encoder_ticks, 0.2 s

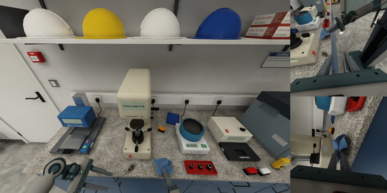R joints -37 3 -15 116 -25 -8 109, 392 -113 898, 93 20 -30, -30 -7 -95, 11. L joints -19 34 6 128 83 -88 -67, 307 211 988, 0 -77 -64, -100 0 0, 50. Torso joints 915. Camera 139 4 1659, 83 2 -56, 3 -100 0
1627,2082,1879,3371,1763,1958,3285,11,1829,2439,2122,3508,2998,1048,1282,50,915

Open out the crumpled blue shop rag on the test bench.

1596,2062,1889,3355,1752,2003,3274,9,1829,2439,2122,3508,2998,1048,1282,50,915
